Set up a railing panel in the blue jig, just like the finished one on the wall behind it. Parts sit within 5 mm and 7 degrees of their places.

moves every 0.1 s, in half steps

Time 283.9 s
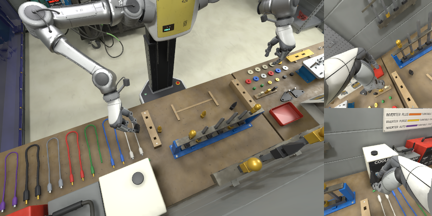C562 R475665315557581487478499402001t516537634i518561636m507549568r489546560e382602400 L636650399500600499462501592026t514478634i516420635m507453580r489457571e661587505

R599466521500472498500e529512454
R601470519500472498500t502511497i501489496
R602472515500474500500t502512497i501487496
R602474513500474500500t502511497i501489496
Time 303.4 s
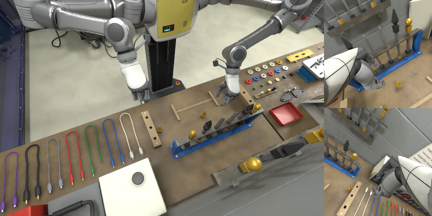C562 R483636336500600500537500407020t514525634i516577635m507547580r489543571e390588394 L578685361479598494472500596025t514478634i516420635m507453580r489457571e650610440

L466590504500502500500e482572465
Re503498495 L470580501500502498500e478564469
L474568500e479558475
L480554501498502500500e485546484
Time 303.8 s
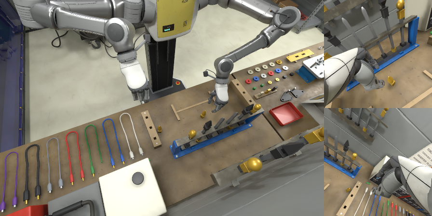C562 R483636336500600500537500407020t514525634i516577635m507547580r489543571e390587394 L570704361480598494473500596025t514478634i516420635m507453580r489457571e646624433

L486536502e490534492
L492524503
L496512503
hold
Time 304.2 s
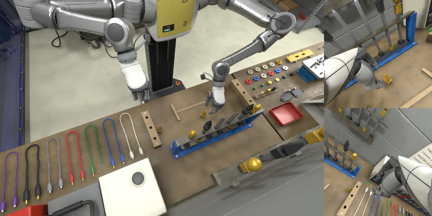C562 R483636336500600500537500407020t514525634i516577635m507547580r489543571e390587394 L569709361480598494474501596025t514478634i516420635m507453580r489457571e644630432

hold
L496512503
L490528504
L490540502
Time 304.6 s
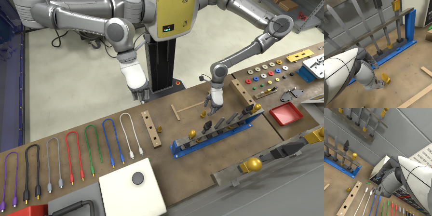C562 R483636336500600500537500407020t514525634i516577635m507547580r489543571e390587394 L567713361480598494474501596025t514478634i516420635m507453580r489457571e643633431

L492542499
L492538501
L492530501t500498500i500502500e489522494
L496522501t501495500i500505500
